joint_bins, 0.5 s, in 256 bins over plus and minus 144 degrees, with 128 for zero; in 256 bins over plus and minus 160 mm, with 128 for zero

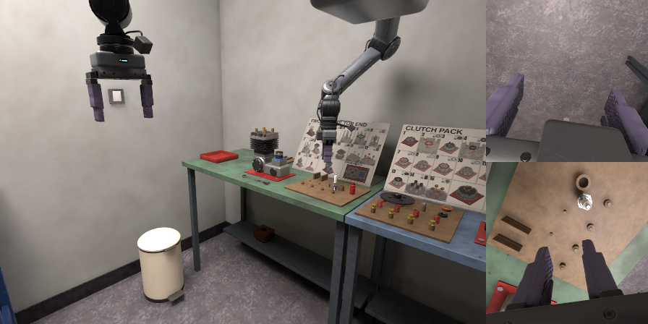R joints 31 63 -87 109 -44 -37 82, 236 -313 135, 0 0 -100, -61 80 0, 35. L joints 8 84 -22 117 -80 -11 118, 325 458 361, 0 0 -100, 0 -100 0, 94. Torso joints 699. Base. Camera -265 686 403, 68 -68 -25, -71 -70 -1

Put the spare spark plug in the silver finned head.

124 128 124 129 137 125 117 95 128 128 128 128 128 128 128 255 128 128 128 128
